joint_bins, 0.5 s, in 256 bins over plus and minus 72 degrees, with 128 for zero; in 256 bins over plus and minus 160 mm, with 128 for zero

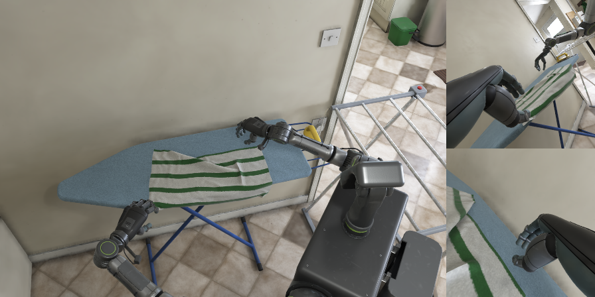R joints 5 46 110 16 -56 36, 639 -541 958, 38 -11 -92, 89 -23 40, 24, tips 17 34 148, 25 77 149, 5 76 149, -15 77 145, -32 80 130. L joints 43 11 64 88 -82 -73, 722 40 1001, 5 -65 -76, -6 76 -65, 41, tips 18 -26 148, 25 -85 149, 5 -85 149, -15 -85 145, -33 -88 130. Torso joints 809. Camera 76 652 2313, 33 -59 -74, -87 -50 1

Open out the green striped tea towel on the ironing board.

118 138 130 129 134 138 55 128 128 128 128 128 128 128 128 128 128 128 128 128 128 128 128 128 127 128 128 128 91 128 128 128 128 128 128 128 128 128 128 128 128 128 128 128 128
